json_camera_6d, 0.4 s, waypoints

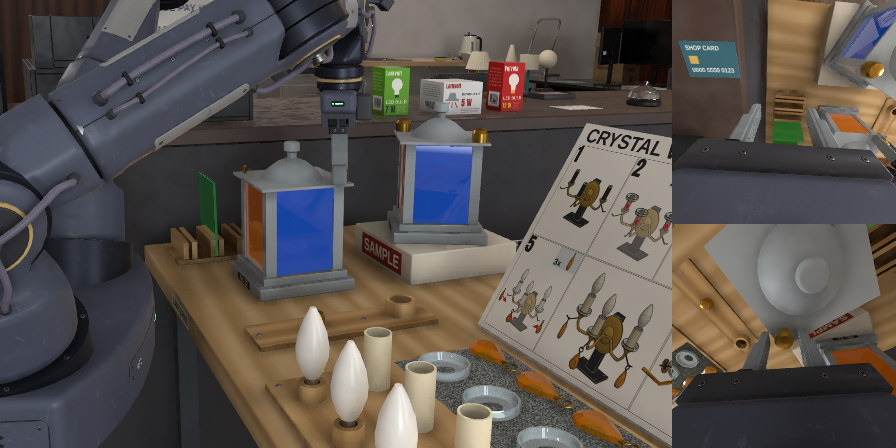R 6 -75 1080, 1 96 29, 4 -29 96, 38. L 9 -252 1337, -2 97 26, 40 24 -88, 60. Base. Camera 382, 2 -97 -26
{"right": {"position": [0.006, -0.075, 1.080], "rotation": [-0.999, -0.004, 0.043, 0.042, -0.292, 0.956], "gripper": 0.038}, "left": {"position": [0.009, -0.252, 1.337], "rotation": [0.916, -0.087, 0.393, 0.402, 0.243, -0.883], "gripper": 0.060}, "base": [0.000, 0.000, 0.000]}

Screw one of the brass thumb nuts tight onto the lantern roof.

{"right": {"position": [0.006, -0.075, 1.080], "rotation": [-0.604, 0.238, -0.760, -0.797, -0.168, 0.581], "gripper": 0.019}, "left": {"position": [0.010, -0.251, 1.337], "rotation": [0.915, -0.086, 0.393, 0.402, 0.243, -0.883], "gripper": 0.060}, "base": [0.000, 0.000, 0.000]}
